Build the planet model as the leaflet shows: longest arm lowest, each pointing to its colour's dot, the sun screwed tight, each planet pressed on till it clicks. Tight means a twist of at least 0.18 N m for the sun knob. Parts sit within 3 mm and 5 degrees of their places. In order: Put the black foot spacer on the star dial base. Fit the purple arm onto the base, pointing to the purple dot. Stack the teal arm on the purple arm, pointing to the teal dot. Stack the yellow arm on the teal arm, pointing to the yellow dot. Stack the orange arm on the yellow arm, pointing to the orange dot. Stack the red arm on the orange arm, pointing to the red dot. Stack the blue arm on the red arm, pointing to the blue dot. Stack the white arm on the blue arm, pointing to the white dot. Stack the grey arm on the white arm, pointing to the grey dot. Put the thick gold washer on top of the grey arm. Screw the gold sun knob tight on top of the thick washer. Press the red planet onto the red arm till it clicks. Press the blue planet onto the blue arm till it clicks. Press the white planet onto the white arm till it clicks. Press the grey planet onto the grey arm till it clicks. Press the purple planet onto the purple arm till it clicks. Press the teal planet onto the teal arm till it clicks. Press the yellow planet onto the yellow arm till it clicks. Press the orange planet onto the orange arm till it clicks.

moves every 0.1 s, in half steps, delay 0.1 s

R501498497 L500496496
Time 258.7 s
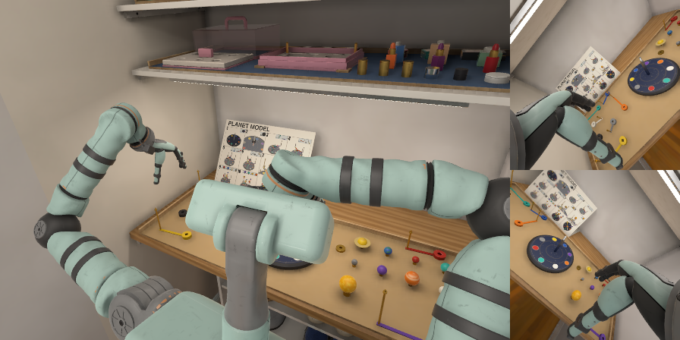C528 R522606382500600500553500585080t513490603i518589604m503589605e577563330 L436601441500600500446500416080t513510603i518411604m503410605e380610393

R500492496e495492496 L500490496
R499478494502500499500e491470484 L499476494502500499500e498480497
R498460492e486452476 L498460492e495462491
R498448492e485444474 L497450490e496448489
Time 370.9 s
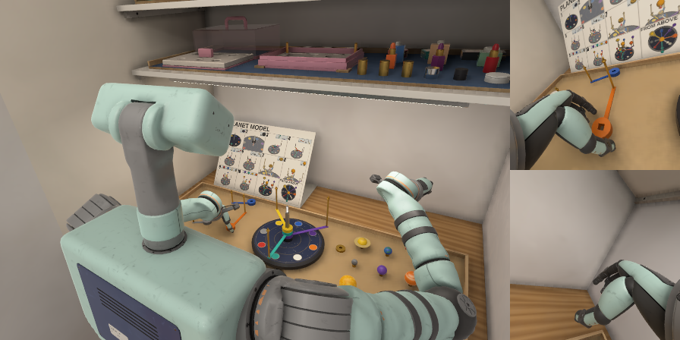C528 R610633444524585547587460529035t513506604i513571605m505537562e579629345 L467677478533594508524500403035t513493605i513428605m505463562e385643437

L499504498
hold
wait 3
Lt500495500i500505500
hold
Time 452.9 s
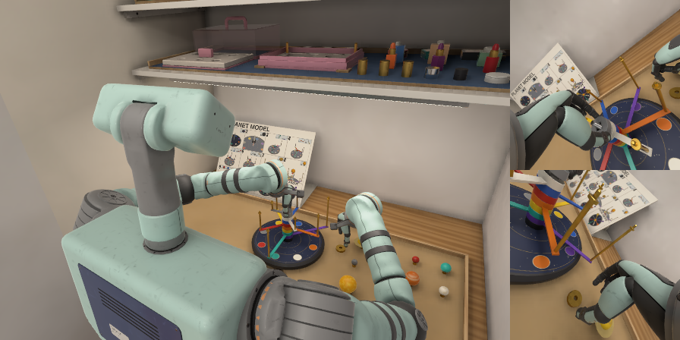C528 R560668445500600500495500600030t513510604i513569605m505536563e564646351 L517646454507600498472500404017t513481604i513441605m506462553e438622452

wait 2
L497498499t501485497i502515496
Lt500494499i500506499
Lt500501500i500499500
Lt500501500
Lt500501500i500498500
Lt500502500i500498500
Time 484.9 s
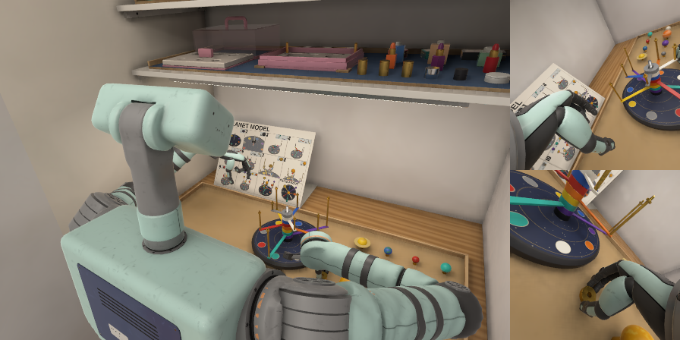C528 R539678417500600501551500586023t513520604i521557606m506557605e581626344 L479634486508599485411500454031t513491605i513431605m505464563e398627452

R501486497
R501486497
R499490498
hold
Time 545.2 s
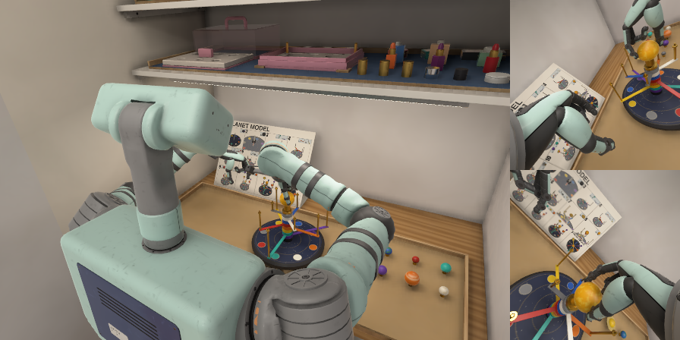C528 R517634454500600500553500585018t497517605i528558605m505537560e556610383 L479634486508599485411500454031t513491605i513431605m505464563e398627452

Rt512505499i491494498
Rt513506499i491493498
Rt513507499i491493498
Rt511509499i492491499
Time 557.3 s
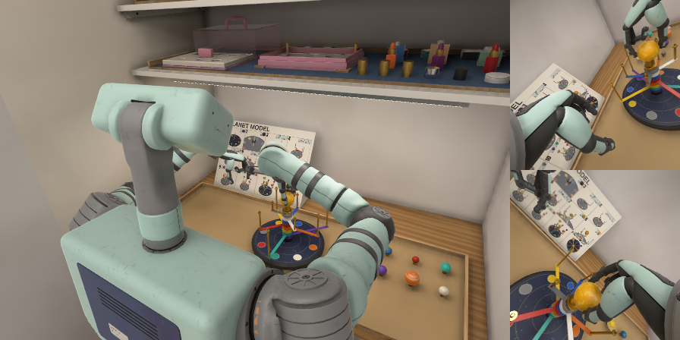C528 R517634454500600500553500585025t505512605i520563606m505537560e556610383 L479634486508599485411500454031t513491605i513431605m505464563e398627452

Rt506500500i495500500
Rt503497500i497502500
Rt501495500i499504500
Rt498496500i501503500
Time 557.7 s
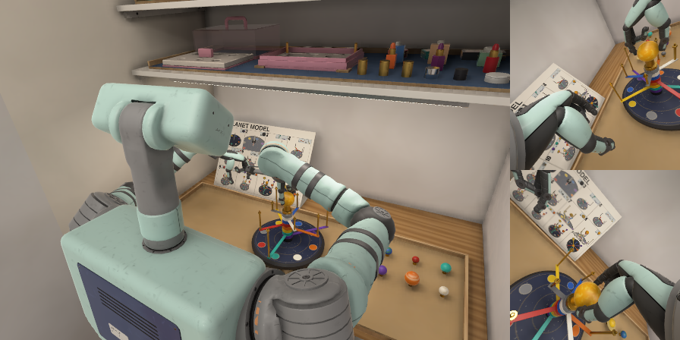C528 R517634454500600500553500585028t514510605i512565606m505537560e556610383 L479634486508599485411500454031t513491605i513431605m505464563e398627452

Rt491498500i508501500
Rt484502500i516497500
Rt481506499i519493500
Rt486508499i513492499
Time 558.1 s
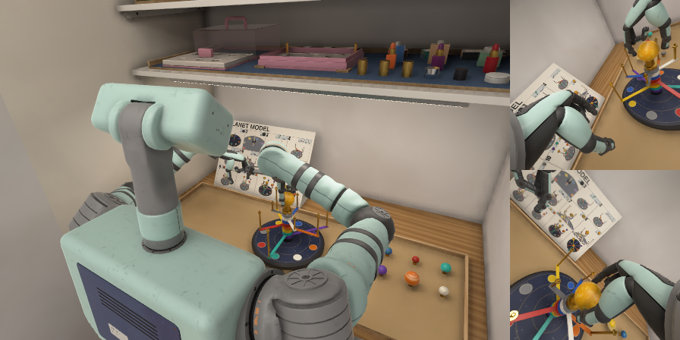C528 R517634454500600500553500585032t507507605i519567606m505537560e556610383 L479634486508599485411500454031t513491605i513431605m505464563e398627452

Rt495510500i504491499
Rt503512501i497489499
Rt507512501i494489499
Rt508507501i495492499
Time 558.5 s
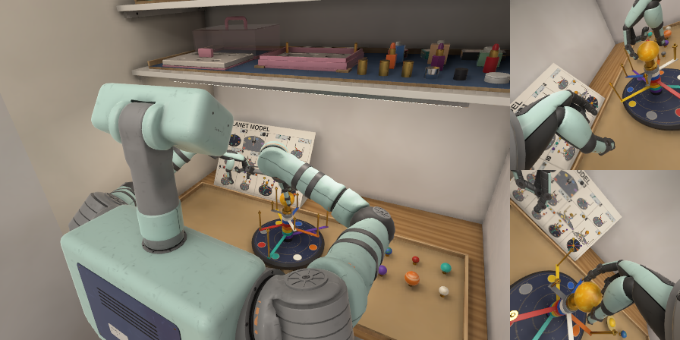C528 R517634454500600500553500585018t495517605i530558605m505537560e556610383 L479634486508599485411500454031t513491605i513431605m505464563e398627452

Ri495493498
Rt508505500i494493498
Rt509505500i493494498
Rt510505499i493494498
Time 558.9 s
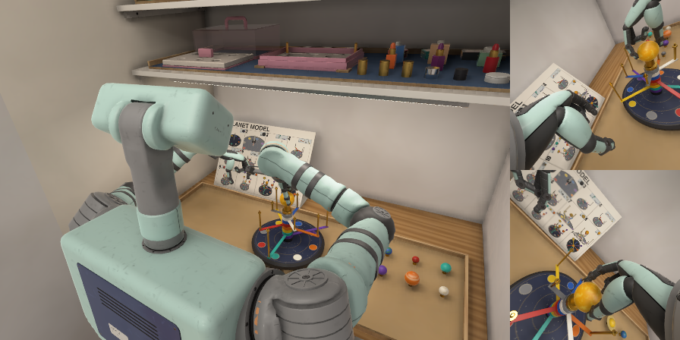C528 R517634454500600500553500585017t497517605i529558605m505537560e556610383 L479634486508599485411500454031t513491605i513431605m505464563e398627452

Rt510505499i492494498
Rt510506499i493493498
Rt509507499i493492498
Ri495492498
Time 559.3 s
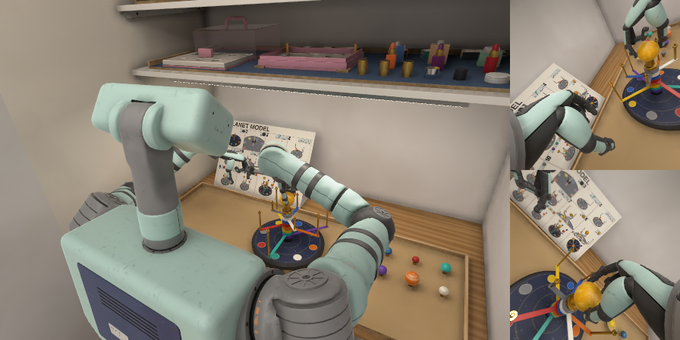C528 R517634454500600500553500585023t504514604i522561605m505537560e556610383 L479634486508599485411500454031t513491605i513431605m505464563e398627452

Rt501498500i498502500
Rt499495500i500504500
Rt498495500i502504500
Rt495497500i505502500
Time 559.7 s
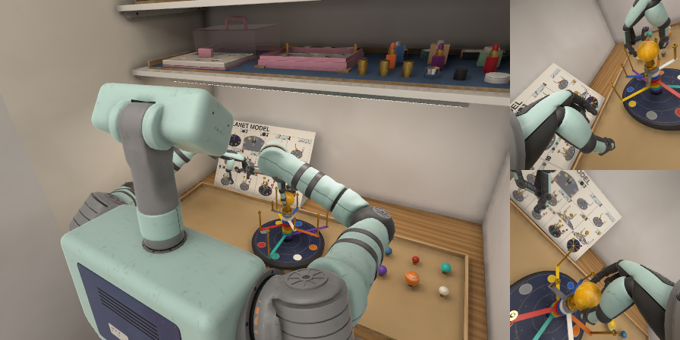C528 R517634454500600500553500585027t506511604i519564605m505537560e556610383 L479634486508599485411500454031t513491605i513431605m505464563e398627452

Rt491501500i509498500
R501498497t489505500i511495500
Rt490506499i509494500
Rt496508500i504493500
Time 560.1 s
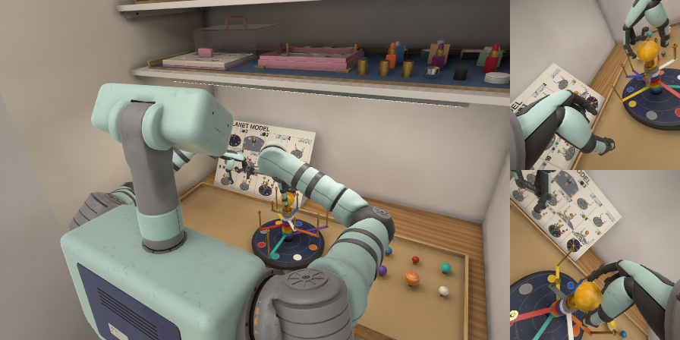C528 R517634454500600500553500585029t498509605i527564605m505537560e556610383 L479634486508599485411500454031t513491605i513431605m505464563e398627452

Rt503510501i498491499
Rt507512501i494489498
Rt509508501i494491498
hold
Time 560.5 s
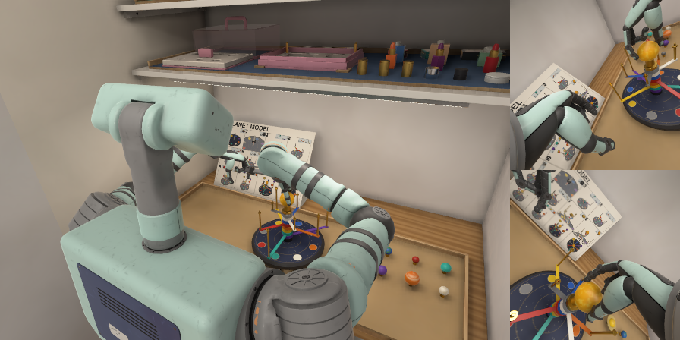C528 R517635454500600500553500585016t495518605i530557605m505537560e556610383 L479634486508599485411500454031t513491605i513431605m505464563e398627452

hold
Ri495493499
Rt507506500
Ri495493498
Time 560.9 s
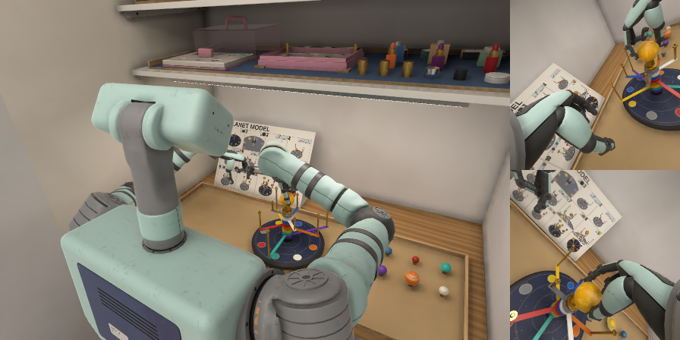C528 R517634454500600500553500585017t497517605i529557605m505537560e556610383 L479634486508599485411500454031t513491605i513431605m505464563e398627452

Rt507506500i495493498
hold
hold
Rt504508500
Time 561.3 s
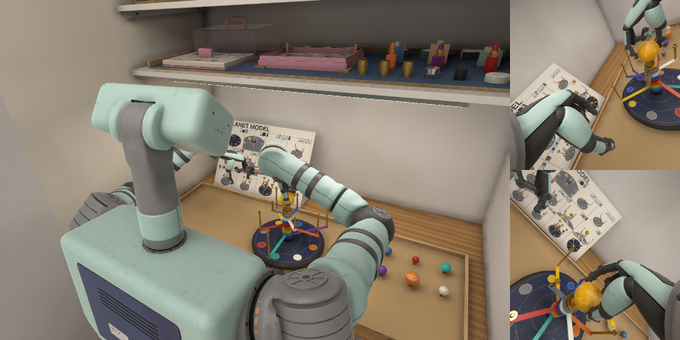C528 R517635454500600500553500585019t499516605i527559605m505537560e556610383 L479634486508599485411500454031t513491605i513431605m505464563e398627452

Rt501504500i498496499
Rt498498500i502502500
Rt497495500i502504500
Rt501494500i499505500
Rt507494500i493506500
Rt513495500i488505500
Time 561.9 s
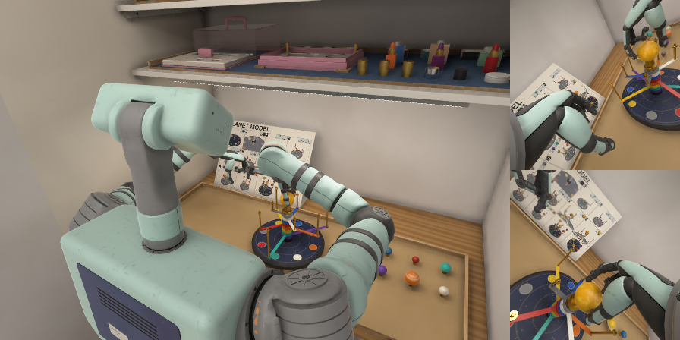C528 R517634454500600500553500585026t497511605i528563605m505537560e556610383 L479634486508599485411500454031t513491605i513431605m505464563e398627452

Rt514496500i487504500
Rt499501500i501500500
Rt503501500i496503500m500500502
Rt503501500i496503500
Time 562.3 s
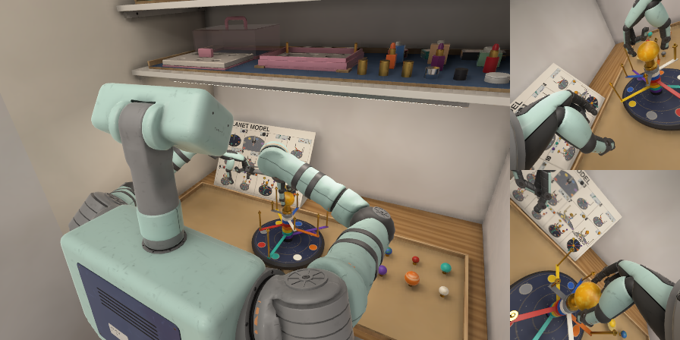C528 R517635454500600500553500585032t507508605i518567606m505537560e556610383 L479634486508599485411500454031t513491605i513431605m505464563e398627452

Ri495503500m500500502
Rt504498500i498503500m500500503
Rt501493500i502508501m500500514
Rt501490500i504511500m499514532
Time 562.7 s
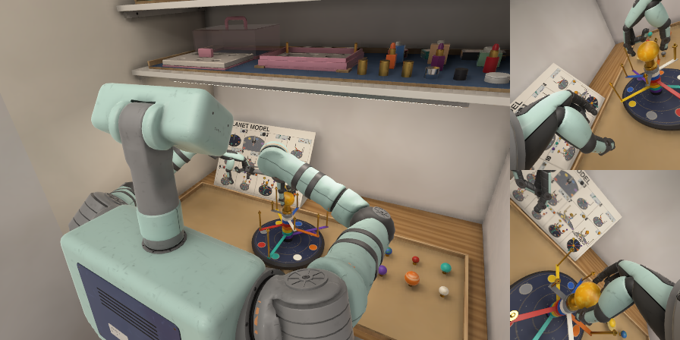C528 R517634454500600500553500585033t512508605i514571606m505537563e556610383 L479634486508599485411500454031t513491605i513431605m505464563e398627452

Rt501488500i505516499m500542540
Rt501487498i505511498m500550531
Rm500548522
Rt500494498m501551514
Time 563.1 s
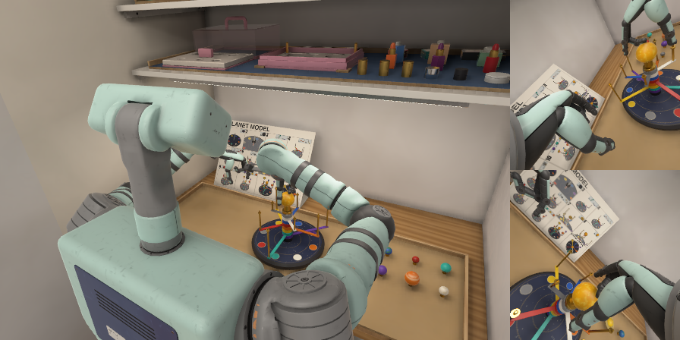C528 R516631453500600501553499585060t513494604i519587605m504546593e556609383 L478634485508599485411500454031t513491605i513431605m505464563e398627452

Ri500502500m501552508
Rm501555505
Rm501557503
Rm501559501
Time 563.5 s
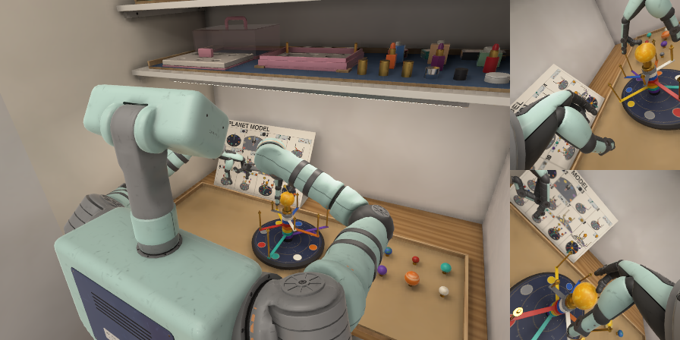C528 R516631453501600502553498585074t513490603i520590604m505564601e556609383 L478634485508599485411500454031t513491605i513431605m505464563e398627452

Rm500516496
Rm500489503
Rm499483505
R497492490502492499500t500511501i500492501m500481504
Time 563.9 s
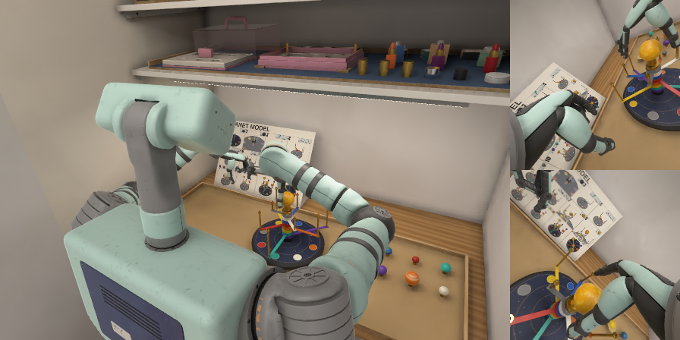C528 R518635455500600500553500585080t513489603i520590604m506600603e556610383 L479635486508599485411500454031t513491605i513431605m505464563e398627452

R500496496500472500500t500511502i500486501m500482502
R502500499498448501500i500487501m500486501
R504498500500424500500t500506500i500495500m500488500
R503498498501410502500t500504500i500497500m500495500
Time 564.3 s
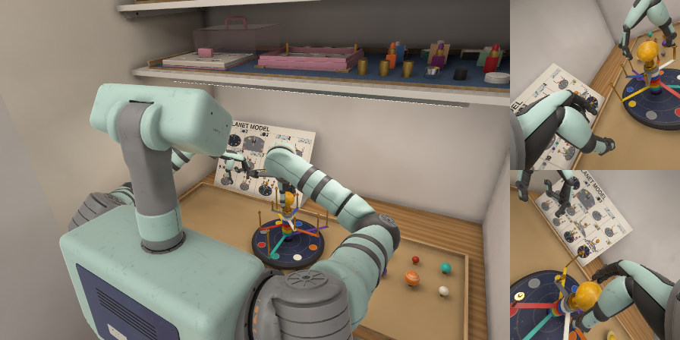C528 R517635454500600499527500596066t513499605i520576605m506580605e558613380 L479634486508599485411500454031t513491605i513431605m505464563e398627452

R500496496501406502500t500503500m500496500e514532476
R500496496501406502500t500503500i500497500e502526487
R501496497501404502500t500501500i500499500e493514499
R501496497501404502500e483502514
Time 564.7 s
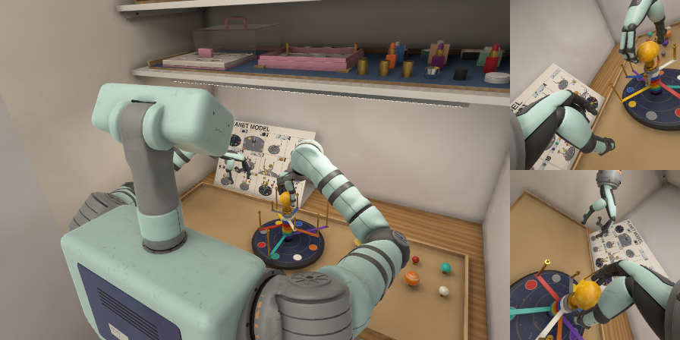C528 R517634454500600500456500590058t513504605i520574605m506575605e562619376 L479634486508599485411500454031t513491605i513431605m505464563e398627452

R501498497500406500500i500501500e473490526
R501498497500414500500e467480532
R501496497503432501500
R500504500502456499500
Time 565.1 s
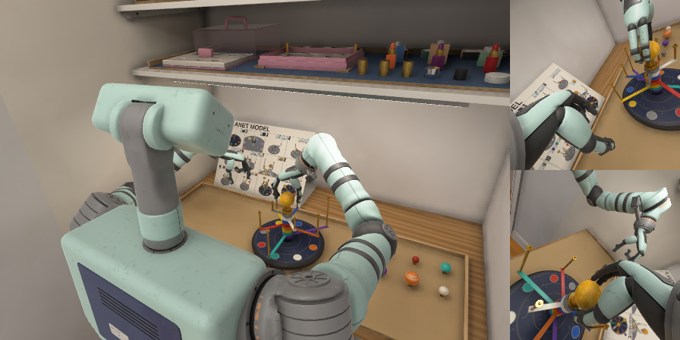C528 R517634454499600499410499543058t513504605i520575605m506575605e557618380 L479634486508599485411500454031t513491605i513431605m505464563e398627452

R503520505
R504524507500496500500
R504512503500500500500
hold
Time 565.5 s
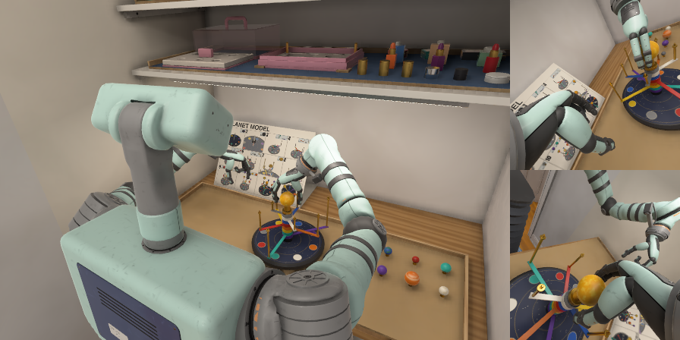C528 R517639456499600500404499529058t513504605i520575605m506575605e553617383 L479634486508599485411500454031t513491605i513431605m505464563e398627452

hold
R499492494
R497486490
R498484488
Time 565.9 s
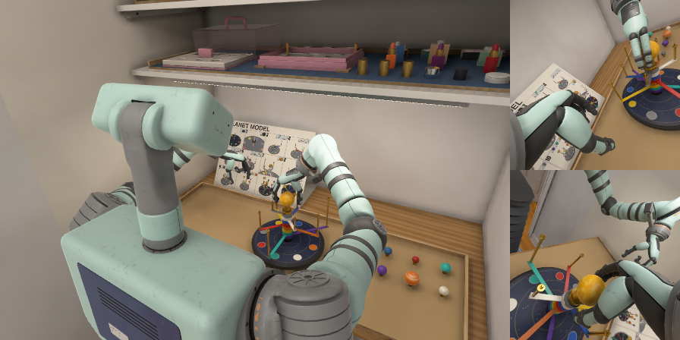C528 R517638456499600500405500530058t513504605i520575605m506575605e553617383 L479634486508599485411500454031t513491605i513431605m505464563e398627452

R498482488
R497484490
R499488494
R500494496
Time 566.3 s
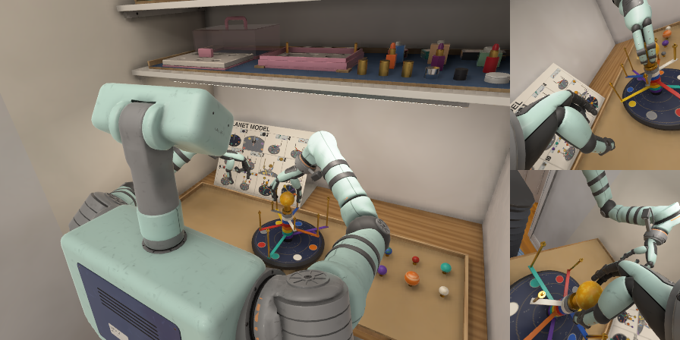C528 R516635454500600500405500530058t513504605i520575605m506575605e554616383 L479634486508599485411500454031t513491605i513431605m505464563e398627452

hold
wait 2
Rt500505500i500495500m500495500
hold
Rm500495500
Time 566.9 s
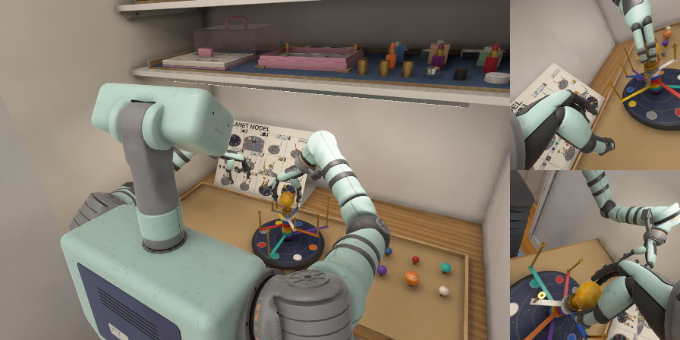C528 R516635454499600500405500530054t513506605i520573605m505573605e554616383 L479634486508599485411500454031t513491605i513431605m505464563e398627452

Rt499504500i500495500m500495500
Rt499504500i500495500m500495500
Rt500504500i500495500m500495500
Rt500504500i500495500m500495500
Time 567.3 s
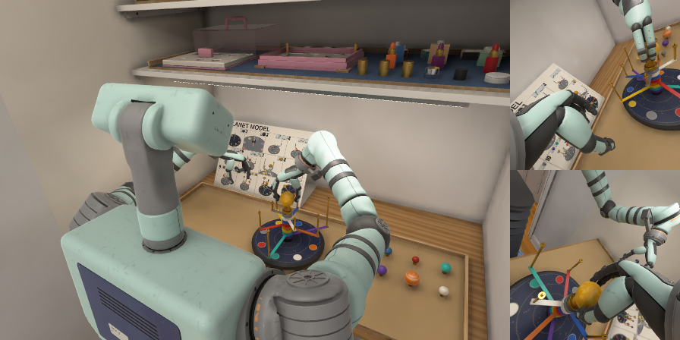C528 R516635454499600500405500530044t513510605i520567605m505567605e554616383 L479634486508599485411500454031t513491605i513431605m505464563e398627452

Rt500499500i500495500m500495500
Rt500501500i500499500m500499500
Rt500508499i500497499m500497499
Rt501516498i500495499m500494498
Rt501520497i499492499m500492498
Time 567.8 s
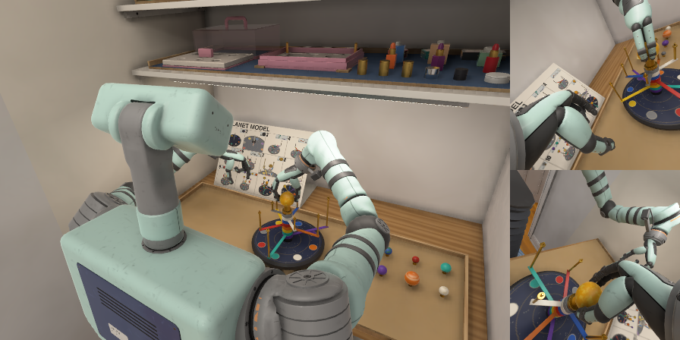C528 R516635454499600500405500530041t512511604i520564605m505564605e554616383 L479634486508599485411500454031t513491605i513431605m505464563e398627452

Ri499492499m500492498
Rt502519496i499490498m500490497
hold
hold
R500496496t502519497
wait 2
R500496496500502500500
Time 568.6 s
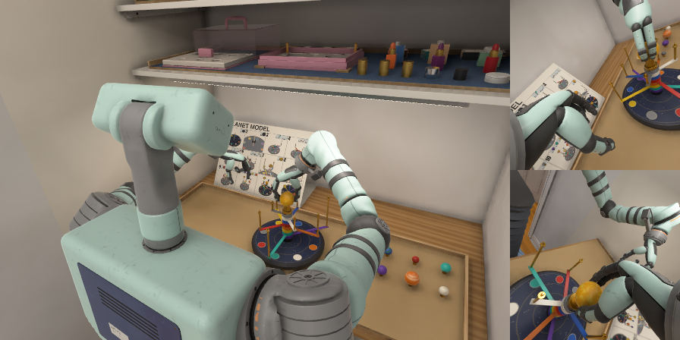C528 R516635454500600500405500530038t512512604i520563605m506564605e554616383 L479634486508599485411500454031t513491605i513431605m505464563e398627452

R500498496500508500500
R500500496500514500500
R500502496501518502500
R501502497501522502500
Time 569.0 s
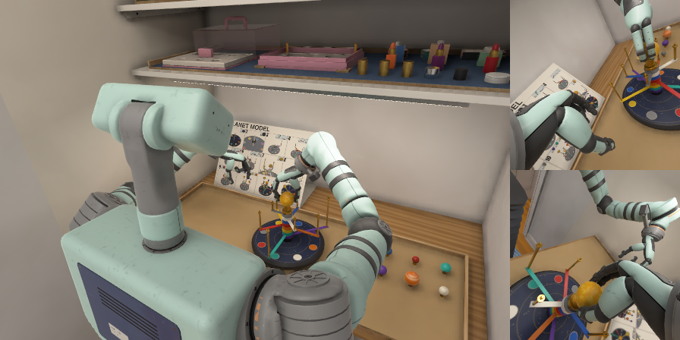C528 R516635454500600499407500537038t512512604i520563605m506563605e555616382 L479634486508599485411500454031t513491605i513431605m505464563e398627452

R503502496500524500500
R500502496500524500500
R500500496500524500500t504519497m499491498
R503500496500524500500
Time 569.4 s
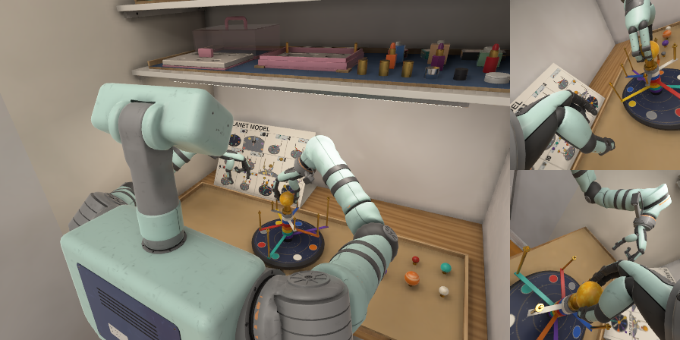C528 R516635454499600500415500553038t511512604i520563605m506563605e557618379 L479634486508599485411500454031t513491605i513431605m505464563e398627452

R503502496500524500500
R500502496500524500500
R500500496500522500500
R502500495500522500500
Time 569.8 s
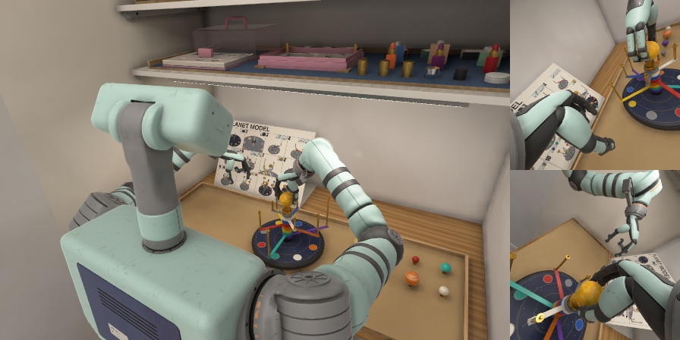C528 R516635454500600500426500568038t512512605i520563605m505563605e560619377 L479634486508599485411500454031t513491605i513431605m505464563e398627452

R500502496500524500500
R500502496500524500500
R502500495500524500500
R500502496500524500500
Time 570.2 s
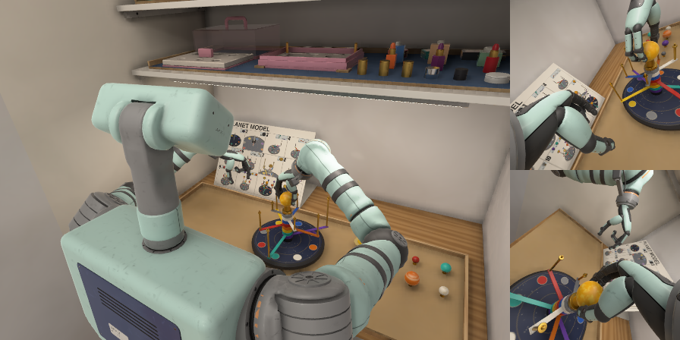C528 R516636454500600500440500580038t512513605i520563605m505563605e561619376 L479634486508599485411500454031t513491605i513431605m505464563e398627452

R500502496500524500500
R500500496500524500500
R500500496500522500500
R500502496500522500500
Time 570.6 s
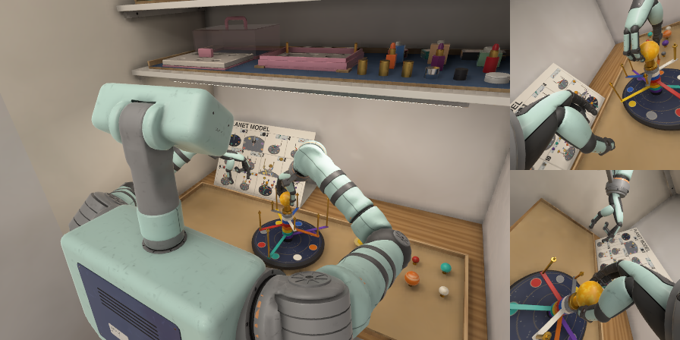C528 R517636454500600500455500589037t512513605i520563605m505563605e562619375 L479634486508599485411500454031t513491605i513431605m505464563e398627452

R500502496500524500500
R500500496500524500500
R500500496500524500500
R500502496500524500500
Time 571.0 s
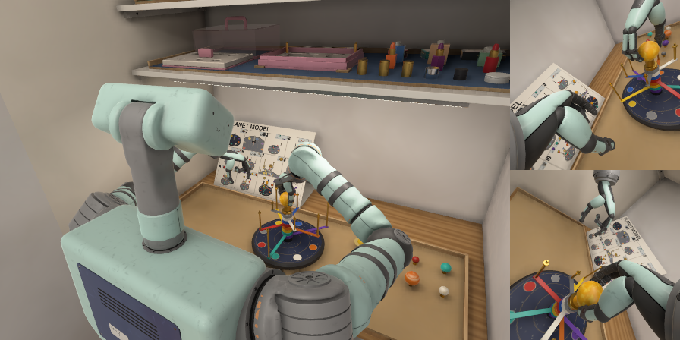C528 R517636454499600500472500596037t512513605i520563605m505563605e563618375 L479634486508599485411500454031t513491605i513431605m505464563e398627452

R500502496500524500500
R500500496500524500500
R500500496499524498500
R500502496499524498500
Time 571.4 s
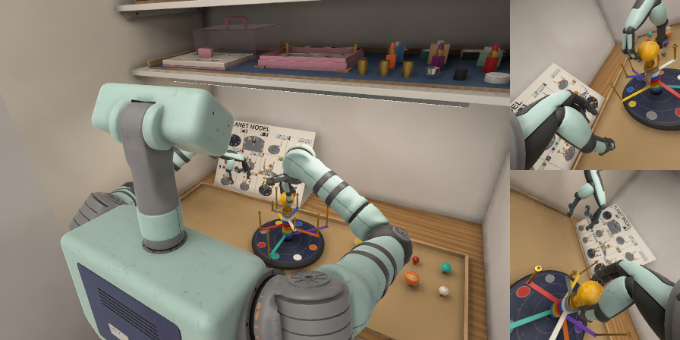C528 R517636454499600500490500599037t512513605i520563605m505563605e563617376 L479634486508599485411500454031t513491605i513431605m505464563e398627452

R500500496500524500500
R500500496500522500500
R500502496500522500500
R500500496500524500500
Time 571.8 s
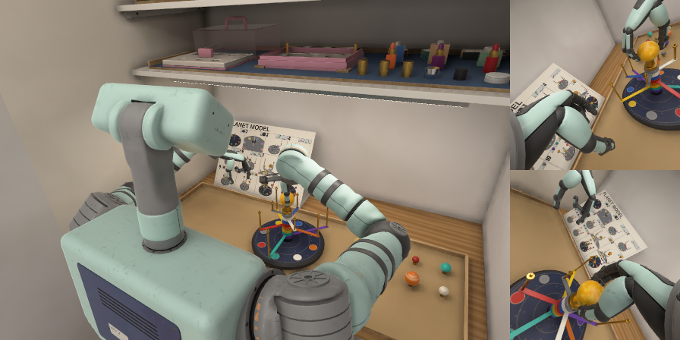C528 R517636454500600500507500600037t513513605i520563605m505563605e562615377 L479634486508599485411500454031t513491605i513431605m505464563e398627452

R500500496500524500500
R500502496500524500500
R500502496500524500500
R500500496499524498500
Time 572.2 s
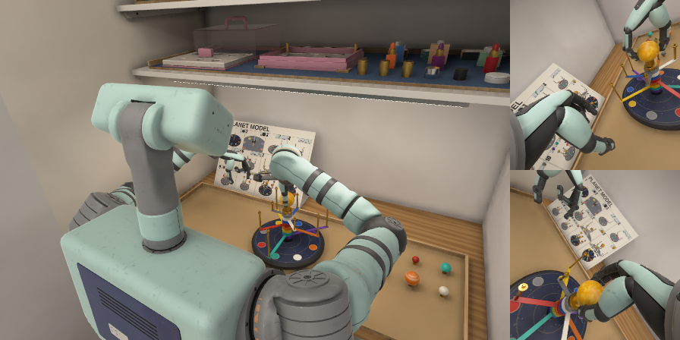C528 R517636454500600501525499597037t513514605i520563605m505563605e561614378 L479634486508599485411500454031t513491605i513431605m505464563e398627452

R500500496499524498500
R500502496500524500500
R500502496500522500500
R500500496498522501500
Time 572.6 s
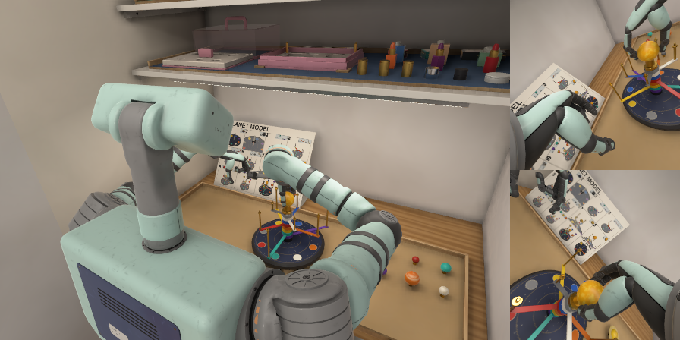C528 R517636454500600501543499591036t513514605i520563605m505563605e559611381 L479634486508599485411500454031t513491605i513431605m505464563e398627452

R501500497498524501500
R500502496500524500500
R500500496499524498500
R501500497499524498500
